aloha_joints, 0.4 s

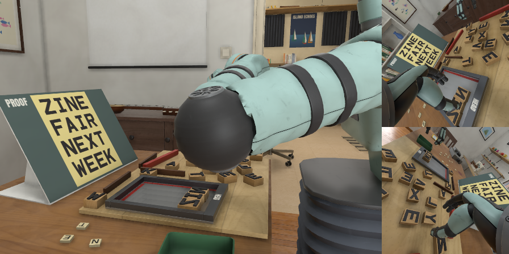R joints 53 81 -43 101 126 -65 -22, 511 -291 120, 0 0 -100, 45 90 0, 52, tips 13 7 105, 18 71 105, 3 71 105. L joints 67 52 -53 140 81 -110 102, 405 75 142, 0 0 -100, -90 43 0, 52, tips 12 -7 105, 18 -71 106, 4 -72 105. Torso joints 186. Base. Camera 261 720 313, 28 -94 -17, -96 -29 0
[1.167, 0.906, -0.929, 2.442, 1.411, -1.915, 1.782, 0.64, 0.012, -0.007, 0.105, 0.018, -0.071, 0.106, 0.004, -0.072, 0.105, 0.922, 1.411, -0.754, 1.766, 2.197, -1.138, -0.377, 0.64, 0.013, 0.007, 0.105, 0.018, 0.071, 0.105, 0.003, 0.071, 0.105, 0.186, 0.000, 0.000, 0.000]

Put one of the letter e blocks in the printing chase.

[1.220, 0.629, -1.095, 2.396, 1.333, -2.038, 1.911, 0.65, 0.012, -0.007, 0.105, 0.018, -0.071, 0.106, 0.004, -0.072, 0.105, 0.916, 1.396, -0.727, 1.643, 2.333, -1.265, -0.547, 0.64, 0.013, 0.007, 0.105, 0.018, 0.071, 0.105, 0.003, 0.071, 0.105, 0.187, 0.000, 0.000, 0.000]
